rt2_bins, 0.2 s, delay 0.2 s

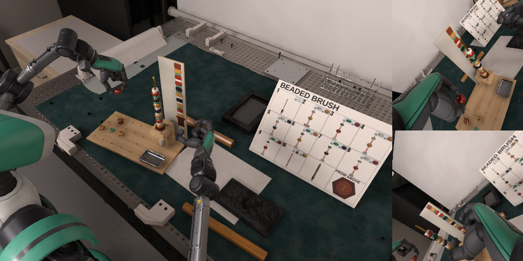R 569 -154 1076, 13 99 0, 99 -13 0, 28, tips 16 17 107, 16 77 108, 6 44 74, -10 40 66, -22 39 60. L 529 135 1091, 0 0 -100, -94 33 0, 12, tips 15 -28 124, 15 -65 126, 7 -45 63, -10 -42 56, -22 -42 51. Base. Camera 116 -598 1706, 52 47 -72, 66 -75 -1

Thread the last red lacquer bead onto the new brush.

0 128 128 128 128 128 128 180 128 128 128 128 128 128 128 128 128 128 128 128 128 128 128 135 111 157 128 127 141 255 128 128 128 128 128 128 128 128 128 128 128 128 128 128 128 128 128 128
